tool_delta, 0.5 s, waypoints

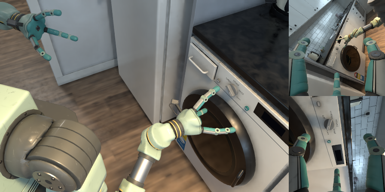R 242 683 544, 89 0 46, 30 -77 -57, 142, tips 0 -82 146, 71 41 147, -71 41 147. L -279 495 705, 91 7 -42, -41 37 -83, 142, tips 0 82 147, 71 -41 147, -71 -41 147. Camera 1505, 0 75 67, 100 1 0

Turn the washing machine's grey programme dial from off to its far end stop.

done
